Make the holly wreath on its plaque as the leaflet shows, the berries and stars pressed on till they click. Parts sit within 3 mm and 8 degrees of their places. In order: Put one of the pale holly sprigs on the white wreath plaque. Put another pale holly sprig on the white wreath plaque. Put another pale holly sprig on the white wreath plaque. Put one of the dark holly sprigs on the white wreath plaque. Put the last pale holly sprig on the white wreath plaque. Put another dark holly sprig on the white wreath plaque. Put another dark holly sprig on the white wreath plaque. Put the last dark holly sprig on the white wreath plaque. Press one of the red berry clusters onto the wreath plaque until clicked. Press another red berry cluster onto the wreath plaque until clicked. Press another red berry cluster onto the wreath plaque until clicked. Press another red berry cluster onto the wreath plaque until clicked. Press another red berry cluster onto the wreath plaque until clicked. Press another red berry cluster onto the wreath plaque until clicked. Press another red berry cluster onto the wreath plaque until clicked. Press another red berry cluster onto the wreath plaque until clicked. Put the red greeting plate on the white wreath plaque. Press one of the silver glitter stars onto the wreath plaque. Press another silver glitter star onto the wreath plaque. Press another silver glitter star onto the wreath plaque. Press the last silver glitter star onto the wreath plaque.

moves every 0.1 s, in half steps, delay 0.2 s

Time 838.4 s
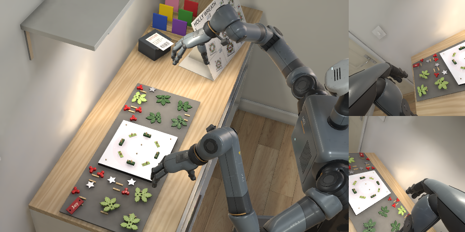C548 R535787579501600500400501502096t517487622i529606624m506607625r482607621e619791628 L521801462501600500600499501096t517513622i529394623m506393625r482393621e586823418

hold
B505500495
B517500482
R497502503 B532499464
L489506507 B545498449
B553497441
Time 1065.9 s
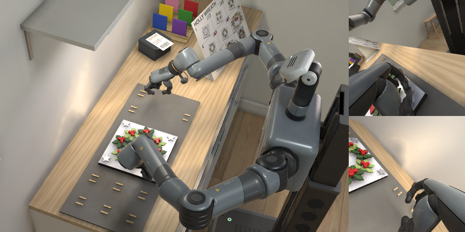C548 R508848597501600500400501509016t517524608i526568609m506544574r487540566e614806640 L506863511499600502437501422005t516470607i525442609m506455563r486457556e536789424

L501506497
L502502499
hold
hold
hold
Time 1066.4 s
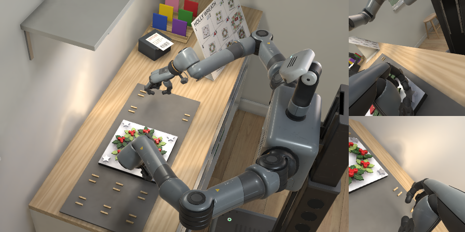C548 R508848597501600500400501509016t517524608i526568609m506544574r487540566e614806640 L506863511499600502437501422005t517470607i525442609m506455563r486457556e536789424

L502500499t502497499i500504498
L502498499t500500499i500501500
L502488499t500501500i500499500
L498476496500494500500t500502500i500498500
L492456488500478500500t500503500i500497499e519472477
L485440476500458500500t501506501i501492500m500501503r500501503e537456459
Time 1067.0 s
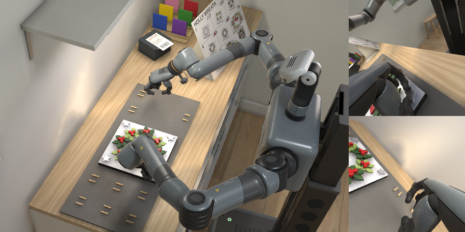C548 R507848597501600500400501509016t517524608i526568609m506544574r487540566e614806640 L506861510500600502437501422006t516471607i525441609m506455563r486457556e536788423

L477428460500436500500t500510501i501488500m500500506r500501505
L472426449498418501500t500510502i501487501m500500506r500500506
L470434446497408499500t500506500i501491500m500500506r500501506
L467446445499404498500m500500505r500501505
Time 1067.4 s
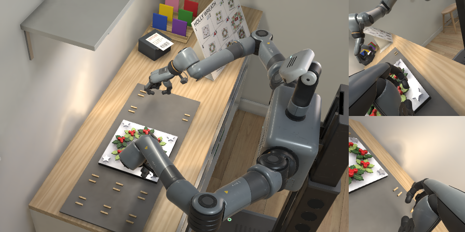C548 R507848597501600500400501509016t517524608i526568609m506544574r487540566e614806640 L501848504499600501471501404019t517479608i526431609m506456567r487458560e548778412

L465466444500404500500t501500499m500501505r500501504
L464486442500406500500
L466496441499408498500
L469500444499410498500
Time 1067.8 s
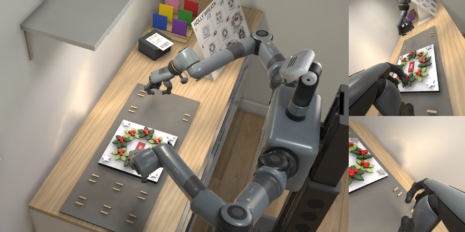C548 R508848596501600500400501509016t517524608i526568609m506544574r487540566e614806640 L494838492499600499533499406026t517483608i527425609m506456573r487459565e560774404

L473502456500426500500
L478502471500446500500
L487502484500470500500
L495500494498488501500
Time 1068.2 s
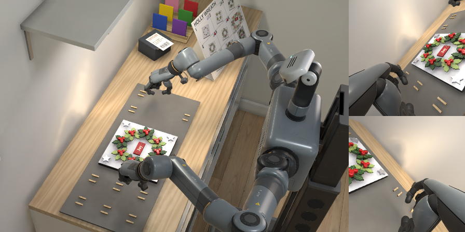C548 R508848596501600500400501509016t517524608i526568609m506544574r487540566e614806640 L487837479501600499585499448025t517483608i527425609m506457575r487459566e568775400

hold
hold
hold
hold
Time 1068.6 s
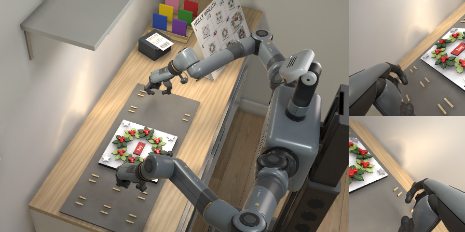C548 R507848596501600500400501509016t517524608i526568609m506544574r487540566e614806640 L486837478501600499590499456025t517483608i527425609m506457575r487459566e568775400

hold
hold
hold
hold
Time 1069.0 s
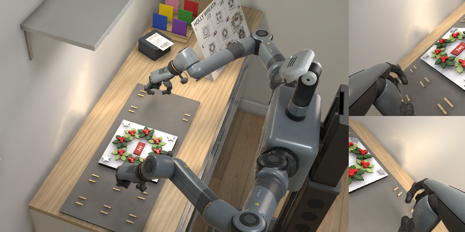C548 R507848596501600500400501509016t517524608i526568609m506544574r487540566e614806640 L486838478501600499590499456025t517483608i527425609m506457575r487459566e568775400

hold
hold
hold
hold
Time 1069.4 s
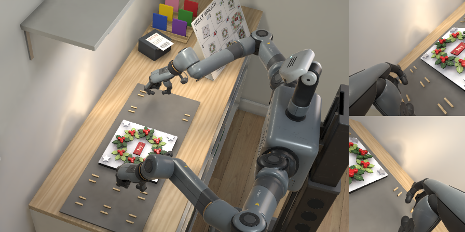C548 R507848596501600500400501509016t517524608i526568609m506544574r487540566e614806640 L486838478501600499590499456025t517483608i527425609m506457575r487459566e568775400

done
